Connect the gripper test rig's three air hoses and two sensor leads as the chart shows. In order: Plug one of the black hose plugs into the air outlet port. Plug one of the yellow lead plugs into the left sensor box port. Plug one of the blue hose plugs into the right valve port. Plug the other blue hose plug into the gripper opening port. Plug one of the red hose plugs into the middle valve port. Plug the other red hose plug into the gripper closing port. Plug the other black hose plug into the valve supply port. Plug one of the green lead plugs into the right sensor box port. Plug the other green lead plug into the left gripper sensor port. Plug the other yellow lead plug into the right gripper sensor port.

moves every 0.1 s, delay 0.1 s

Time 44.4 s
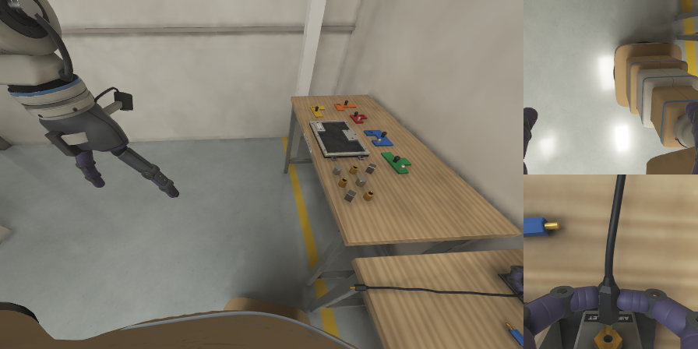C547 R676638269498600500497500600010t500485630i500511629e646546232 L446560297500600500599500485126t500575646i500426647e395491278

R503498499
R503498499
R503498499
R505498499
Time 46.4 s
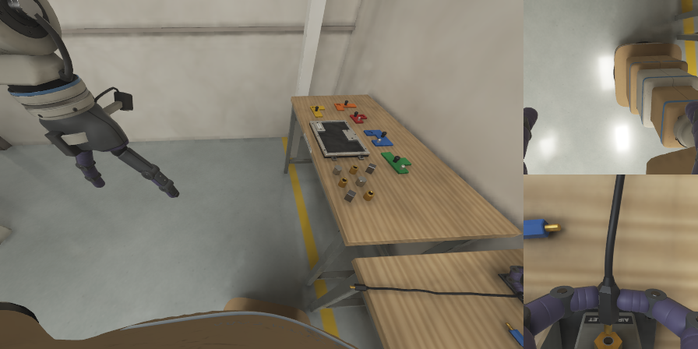C547 R675638269498600500497500600010t500485630i500511629e646546231 L446560297500600500599500485126t500575646i500426647e395491278

R502498499
R502498500
R503498499
R503498499
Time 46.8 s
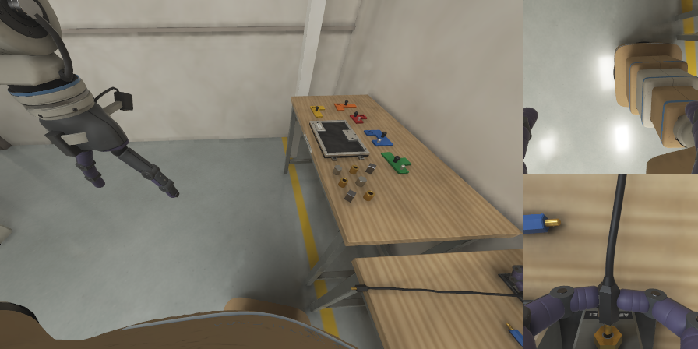C547 R677637269498600500497500600010t500485630i500511629e645546232 L446560297500600500599500485126t500575646i500426647e395491278

R503498499
hold
hold
R503498499
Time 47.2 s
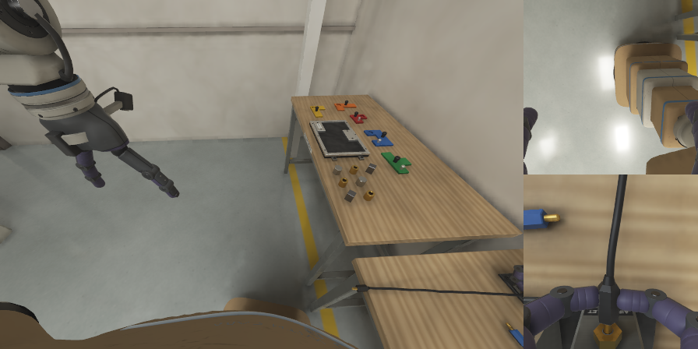C547 R678637269498600500497500600010t500485630i500511629e645547234 L446560297500600500599500485126t500575646i500426647e395491278

R506498499
R508497499 L499499499
R509497499
R510498499
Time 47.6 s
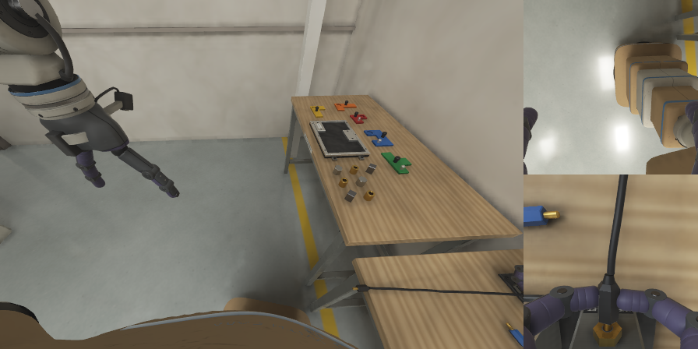C547 R679637269498600500497500600010t500485631i500511629e645547236 L446560297500600500599500485126t500575646i500426647e396491278

R510498499
R509498499t500520485i500472480
R507499499
R507499499
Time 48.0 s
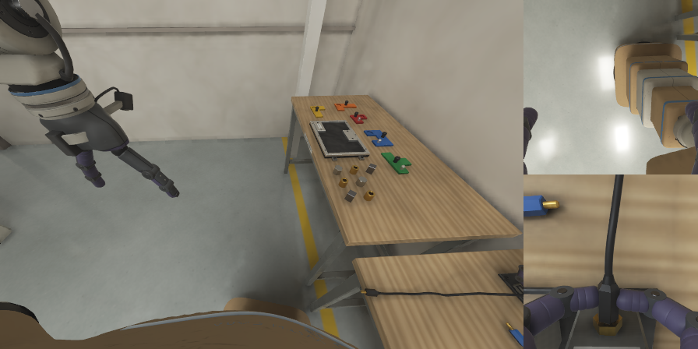C547 R682637269497600500497500600010t500485631i500511629e644548240 L446560297500600500599500485126t500575646i500426647e396491278

R506499499
R503499499
R500499498
R498499498
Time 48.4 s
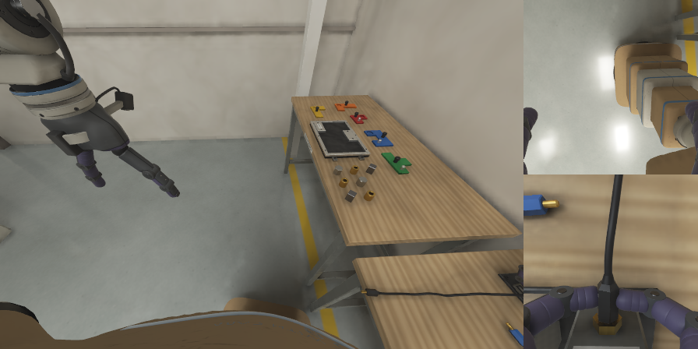C547 R682637270498600499497500600009t500485631i500511629e645548240 L447560298500600500599500485126t500575646i500426647e397491278

R497499499
R497499499
R497498499
hold
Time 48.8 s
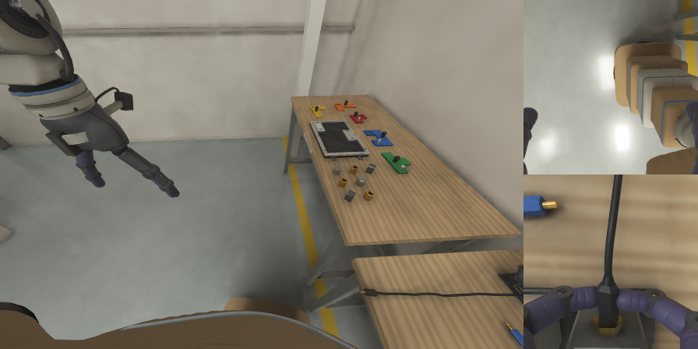C547 R680637269498600500497500600009t500485630i500511629e644547237 L446560297500600500599500485126t500575646i500426647e395491278

hold
Rt500511493i500484491
Rt500501500i500499500
Rt500498500i500501500
Rt500497499i500503500
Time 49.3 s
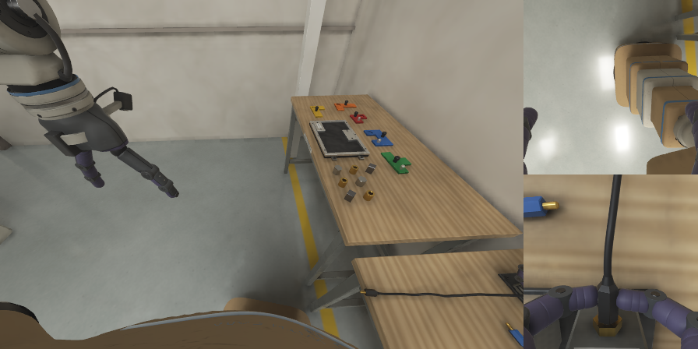C547 R680637269498600500497500600012t500483632i500512629e644547237 L446560297500600500599500485126t500575646i500426647e395491278

Rt500493498i500508500
R498499499i500509501
Rt500498500
Ri500503501
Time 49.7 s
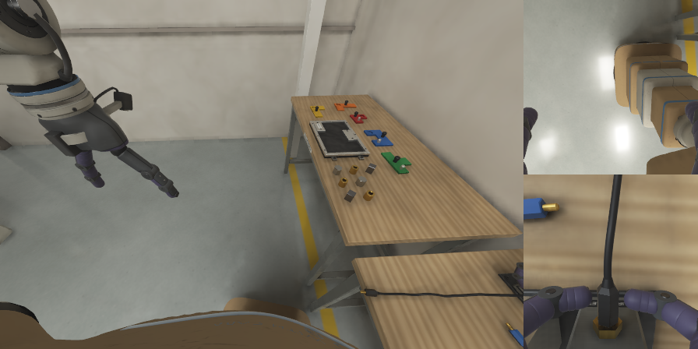C547 R680637269498600500497500600026t500477630i500519630e644547236 L446560297500600500599500485126t500575646i500426647e395491278

R498492499
R496481499t500501500
R493470499500495500500
R490463499500486499500
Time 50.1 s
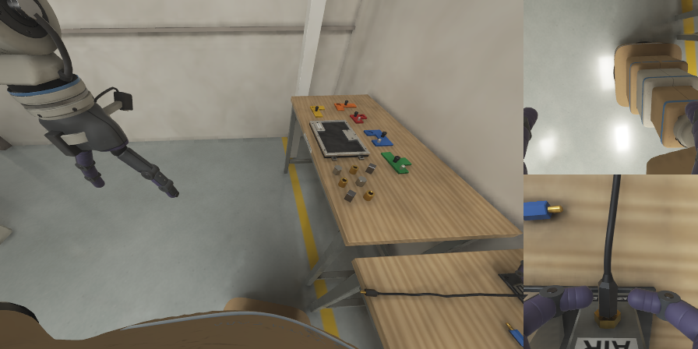C547 R679632269498600500497500600027t500478630i500521630e645546235 L446560297500600500599500485126t500575646i500426647e395491278

R483464501500478499500t500499500i500501500e504481485 Le502500501
R474471504500473500500e503481486
R466481505500471501500e501486490 Le501500501
R462489506499471501500e501491493
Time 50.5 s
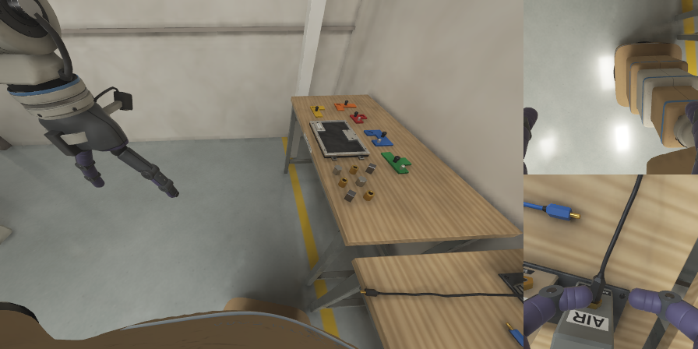C547 R671619271500600500464500593028t500477630i500522631e647538227 L446560297500600500599500485126t500575646i500426647e395491278

R460495507500471500500e500496496
R460498508500471500500e499498500
R460499508500471501500
R460498508500470501500
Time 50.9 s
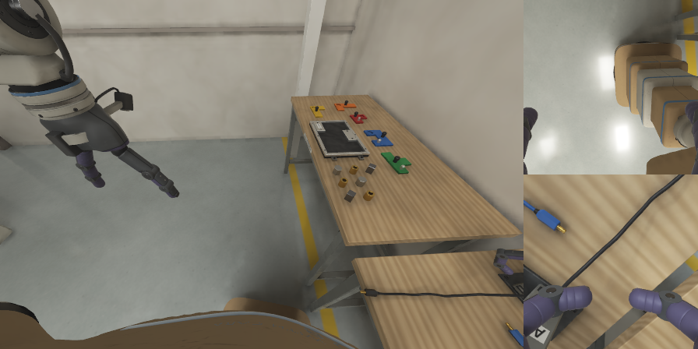C547 R655618274501600500428501569028t500477630i500522631e647536224 L446560297500600500599500485126t500575646i500426647e395491278

R460498508500471501500
R460499508500471501500
R464499508500474501500
R469498506500478501500e497492514
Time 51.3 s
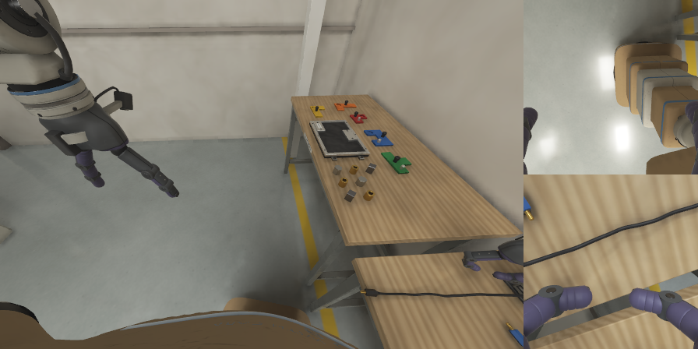C547 R639618278500600500405501533028t500477630i500522631e647535228 L446560297500600500599500485126t500575646i500426647e395491278

R478498504500484500500
R491498501
R497499499
hold
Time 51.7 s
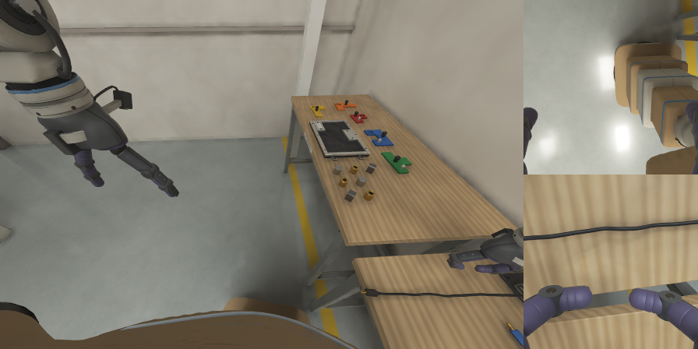C547 R632617279501600500401501514028t500477630i500522631e646532232 L446560297500600500599500485126t500575646i500426647e396490278

hold
hold
B500499499
B499495492
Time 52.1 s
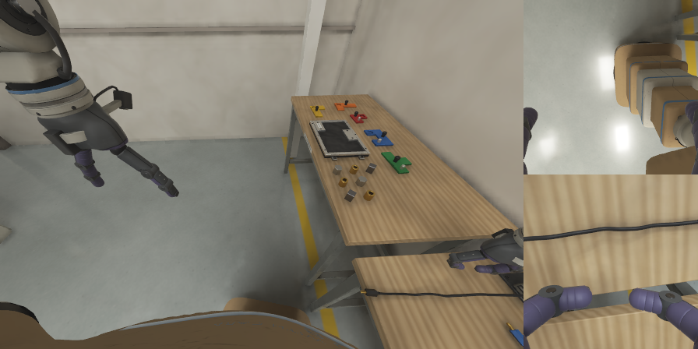C547 R631617279500600500401500515028t500477630i500522631e646533232 L446560297500600500599500485126t500575646i500426647e395490278

B496486479
B493475464
R503500497501500501500 B489466451
B487460441
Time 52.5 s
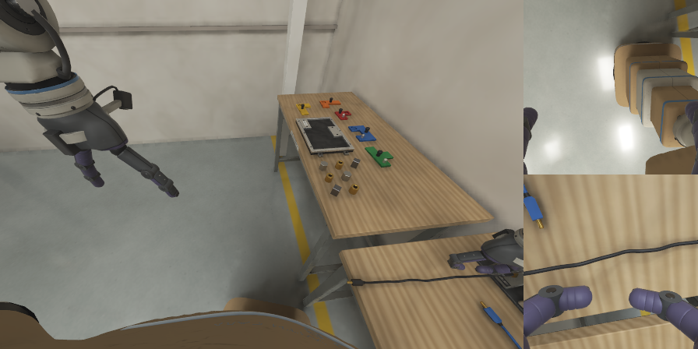C547 R632617279501600499401501515029t500477630i500522631e646532234 L447560297500600500599500485126t500575646i500426647e394490276

B485455433
B484452429
B483451427
B483452429
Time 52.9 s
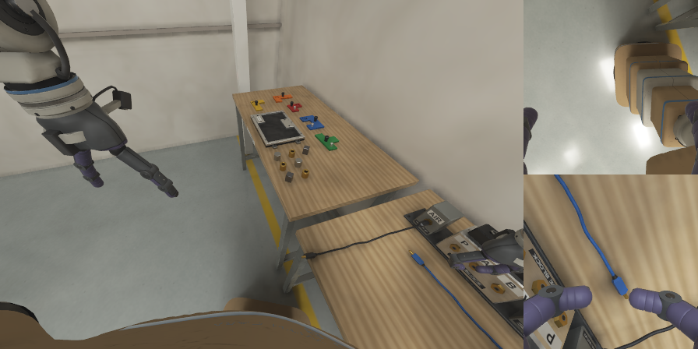C547 R631617279500600500401500515029t500477630i500522631e643533236 L446560297500600500599500485126t500575646i500426647e391490275

B485456435
B488463446
B491471458
B494480472
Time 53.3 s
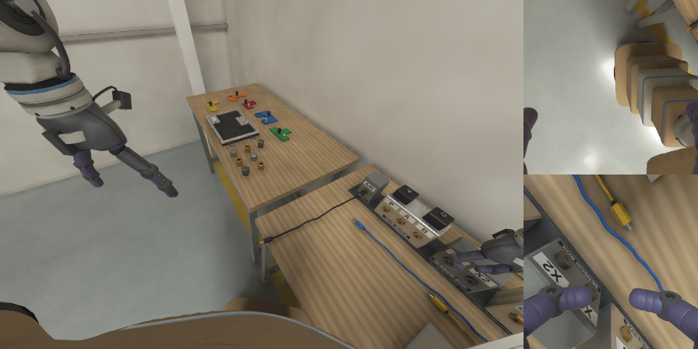C547 R631618280500600500401499515029t500477630i500522631e643533235 L446560297499600500599501485126t500575646i500426647e391491277

B498491487
hold
hold
hold
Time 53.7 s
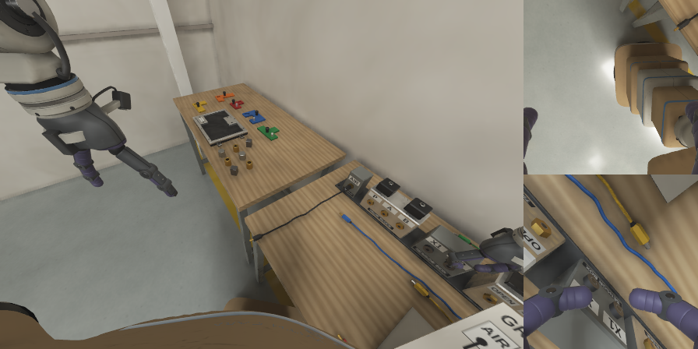C547 R631617280500600500401500515029t500477630i500522631e646532232 L446560298500600500599500485126t500575646i500426647e395491278

hold
hold
hold
hold
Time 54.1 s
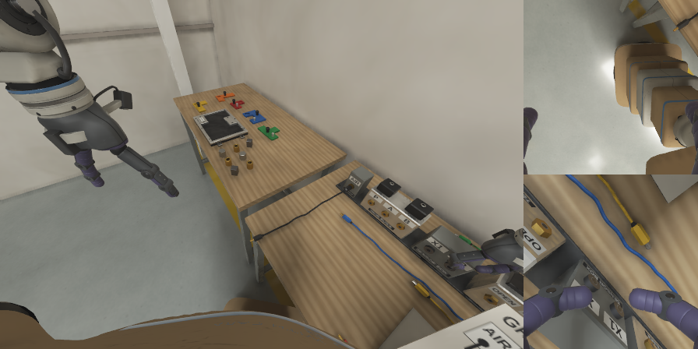C547 R631618279500600500401500515029t500477630i500522631e646533231 L446560297500600500599500485126t500575646i500426647e395490278

R490502495500492500500
R481506490500484500500
R475509486500479500500
R473511485500476500500
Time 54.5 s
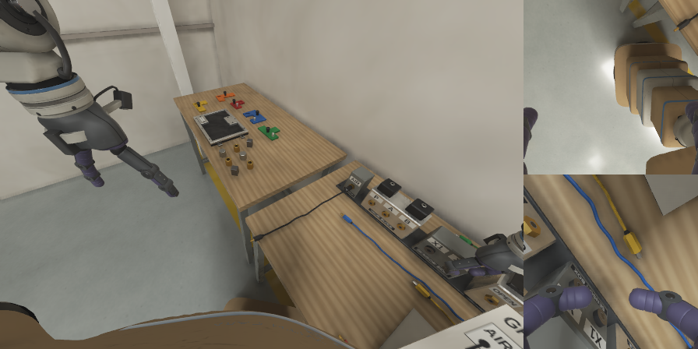C547 R627620277500600500400500500029t500477630i500522631e646533231 L446560297500600500599500485126t500575646i500426647e395490278

R475518486500474500500
R479524489500473500500
R487528494500475500500
R494531496500478500500
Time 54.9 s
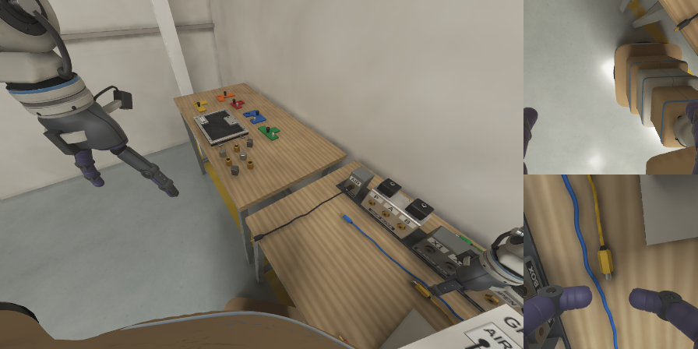C547 R617629272500600500407500462029t500477630i500522631e646536234 L446560297500600500599500485126t500575646i500426647e396490278

R498528498501487501500
R500522498
R500511499
hold
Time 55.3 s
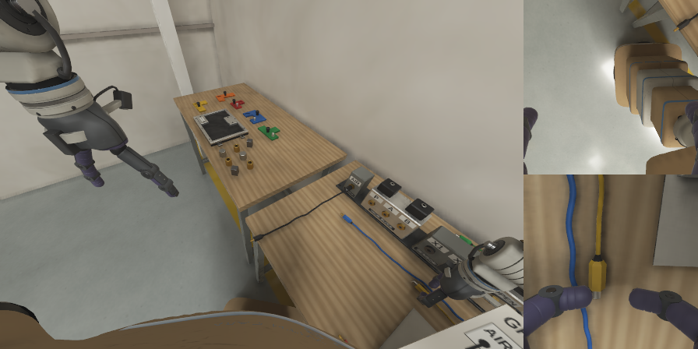C547 R616640271500600500415500448029t500477630i500522631e645540237 L446560297500600500599500485126t500575646i500426647e395490278

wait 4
R500499499
hold
hold
hold
R496498494
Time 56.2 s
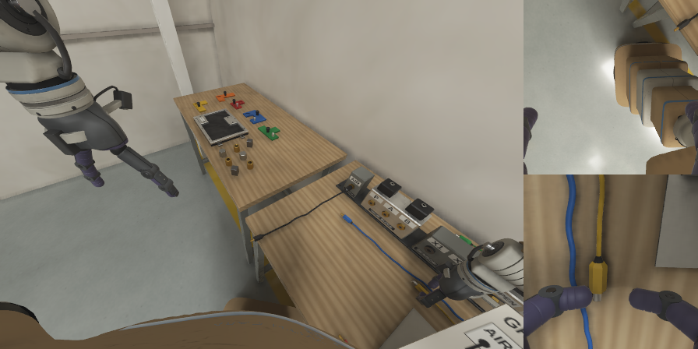C547 R617640271500600500414500448029t500477630i500522631e645541237 L446560297500600500599500485126t500575646i500426647e395490278

R492498490500501500500t500494500i500506500
R493499492t500488504i500518510
Rt500484512i500522516
R499498499t500484514i500516513
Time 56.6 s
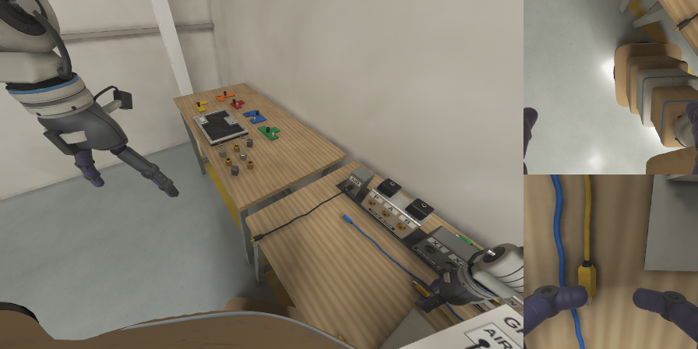C547 R615640269500600500414500449041t500471631i500529634e645541236 L446560297500600500599500485126t500575646i500426647e396490278

Rt500490510i500507506
hold
hold
hold
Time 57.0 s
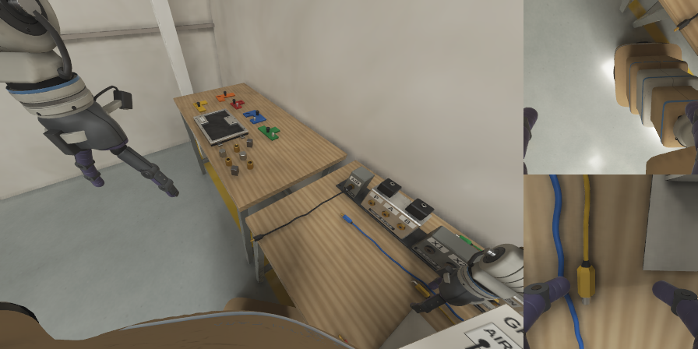C547 R615640269500600500414500449073t500456646i500545646e645541236 L446560297500600500599500485126t500575646i500426647e395490278

Rt500499500
hold
R499500499
R499503499
R500506499
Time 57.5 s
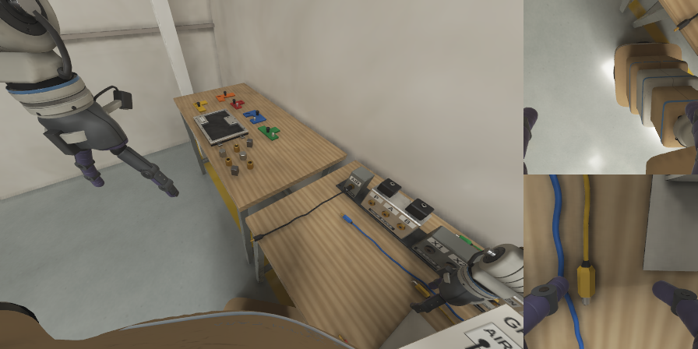C547 R615640269500600500414500449074t500455646i500545646e645541236 L446560297500600500599500485126t500575646i500426647e395490278

R500508499
R499507499t500501499i500499500
R499504499t500505500i500492500
Rt500503497i500495496
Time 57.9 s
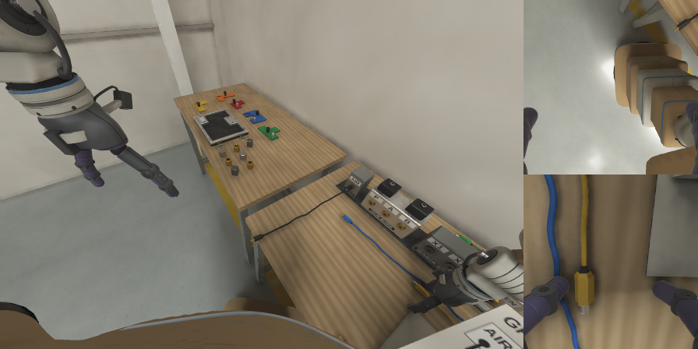C547 R615644269500600500414500449073t500455646i500545646e645542237 L446560297500600500599500485126t500575646i500426647e395490278

R499501499t500507499i500491499
R499502499t500514497i500481497
R499502499t500502494i500500494
R500502499t500502499i500496498
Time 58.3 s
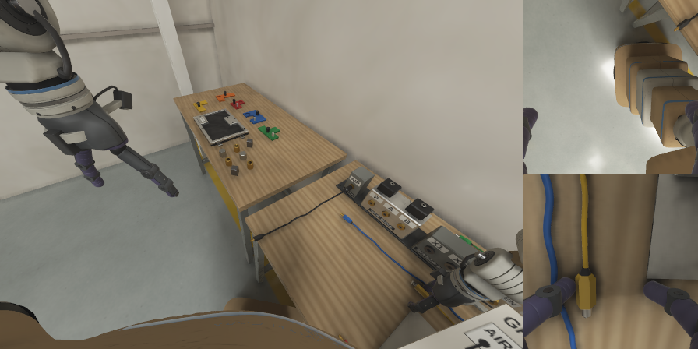C547 R615645269500600500414500449059t500461644i500537645e645543237 L446560297500600500599500485126t500575646i500426647e396490278

R500502499t500510497i500485494
R499502499t500517495i500476491
R498503499t500495496i500508494
R499503499t500488496i500514493
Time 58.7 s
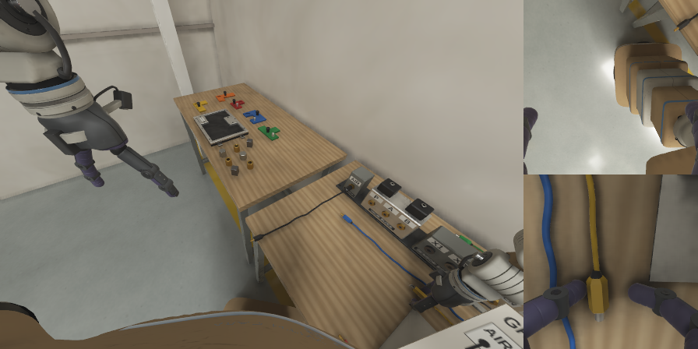C547 R615647269500600500414500449026t500475639i500517637e645543238 L446560297500600500599500485126t500575646i500426647e396490278

R499502499t500488498
R500502499t500496498
Rt500500496
Rt500503498i500498499
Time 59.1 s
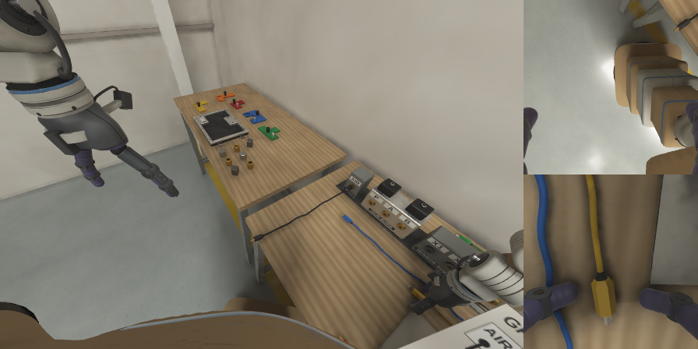C547 R615648269500600500414500449049t500465635i500531631e645544238 L446560297500600500599500485126t500575646i500426647e396490278

R499499499t500503501i500495499
Rt500504498i500498500
Ri500496499
Rt500507495i500491497
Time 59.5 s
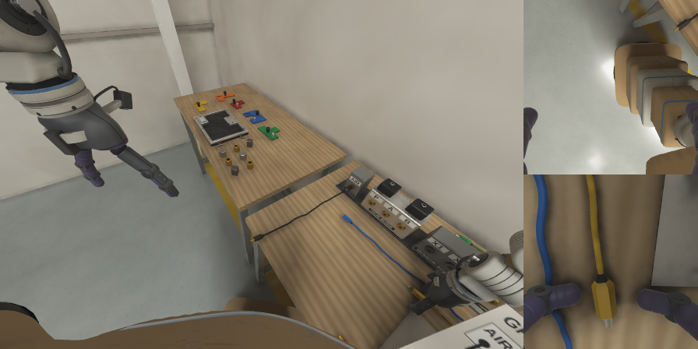C547 R615648269500600500414500449043t500468633i500528630e644544238 L446560297500600500599500485126t500575646i500426647e395490278

R499500499t500514494i500480492
Rt500501500i500502502
R500500499t500500502i500502503
Rt500498503i500507505
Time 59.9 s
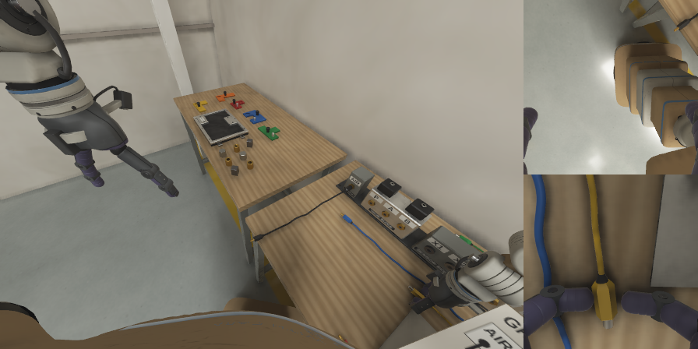C547 R615649269500600500414500449020t500479627i500516626e644544238 L446560297500600500599500485126t500575646i500426647e395490278

R499499499t500499500i500498500
Rt500501500i500501501
hold
hold
R499500500
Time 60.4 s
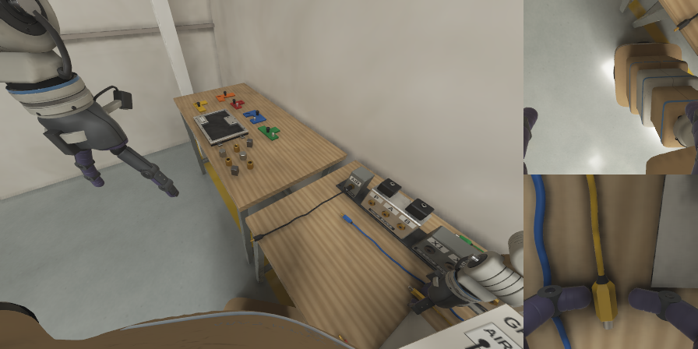C547 R615649269500600500414500449029t500477630i500522631e644544238 L446560297500600500599500485126t500575646i500426647e396490278

R500502500t500505500i500495500
R500501499
R500500498500501499500
Rt500503500i500495500
